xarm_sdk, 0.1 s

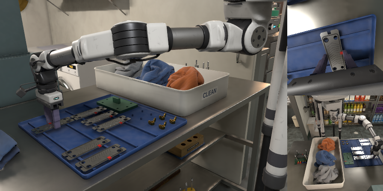R 844 216 25, 0 0 -100, 94 -35 0, 49. Base. Camera 205 821 403, 39 -86 -33, -91 -40 -3
arm.set_servo_cartesian([843.6, 216.4, 24.6, 179.9, -0.2, 69.2])
arm.set_gripper_position(378)
base.move(0.0, 0.0, 0.0)

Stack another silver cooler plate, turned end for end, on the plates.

arm.set_servo_cartesian([838.9, 206.5, 54.6, 179.9, -0.2, 68.7])
arm.set_gripper_position(293)
base.move(-0.1, 0.0, 0.0)
